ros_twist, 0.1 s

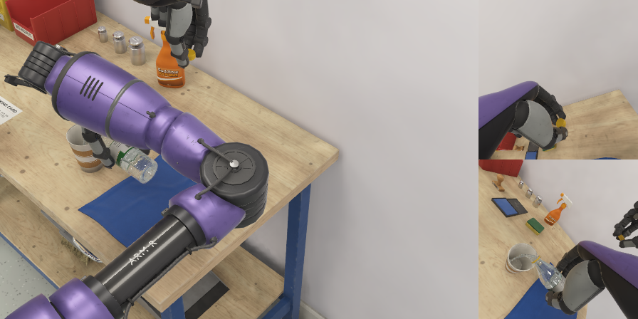R 627 66 1031, -6 -18 -98, 99 13 -8, 51, tips 29 43 217, 36 122 219, 7 120 220, -22 117 213, -48 118 191. L 823 18 1234, 0 0 -100, -93 -37 0, 19, tips 26 -59 217, 41 -105 219, 11 -103 219, -17 -75 98, -38 -73 89. Camera -6 -927 2129, 51 49 -71, 68 -73 -1

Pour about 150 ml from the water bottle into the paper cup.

right_twist: {linear: {x: -0.001, y: -0.002, z: 0.009}, angular: {x: 0.00, y: 0.00, z: 0.00}}
right_gripper: {position: 0.036}
right_thumb: {thumb_x: 0.000, thumb_y: 0.000, thumb_z: 0.000}
right_index: {index_x: 0.000, index_y: 0.000, index_z: 0.000}
right_middle: {middle_x: 0.000, middle_y: 0.000, middle_z: 0.000}
right_ring: {ring_x: 0.000, ring_y: 0.000, ring_z: 0.000}
right_little: {little_x: 0.000, little_y: 0.000, little_z: 0.000}
left_twist: {linear: {x: 0.000, y: 0.000, z: 0.000}, angular: {x: 0.00, y: 0.00, z: 0.00}}
left_gripper: {position: 0.004}
left_thumb: {thumb_x: 0.000, thumb_y: 0.000, thumb_z: 0.000}
left_index: {index_x: 0.000, index_y: 0.000, index_z: 0.000}
left_middle: {middle_x: 0.000, middle_y: 0.000, middle_z: 0.000}
left_ring: {ring_x: 0.000, ring_y: 0.000, ring_z: 0.000}
left_little: {little_x: 0.000, little_y: 0.000, little_z: 0.000}
